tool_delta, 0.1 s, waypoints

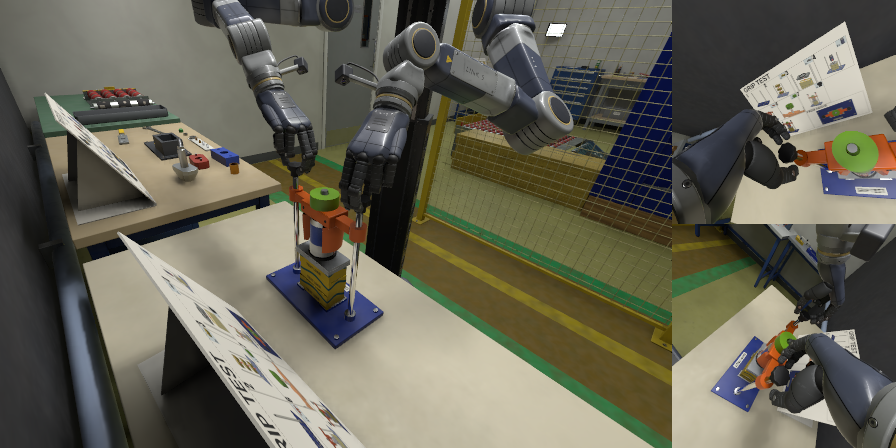R -74 225 606, -1 100 0, 69 1 -72, 42, tips 15 18 124, 24 75 125, 6 75 126, -10 40 66, -21 39 60. L 51 224 463, -1 100 0, 45 0 89, 41, tips 15 -19 124, 24 -75 125, 6 -75 125, -10 -40 66, -21 -39 60. Base. Camera 517, 2 51 86, 100 -5 0

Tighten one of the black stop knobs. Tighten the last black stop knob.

R500500500500500459501t500500500m500501500r500501499l500500500 L501500501500500460501t500500500i500500500m500500500r500500499l500500500 B500500500
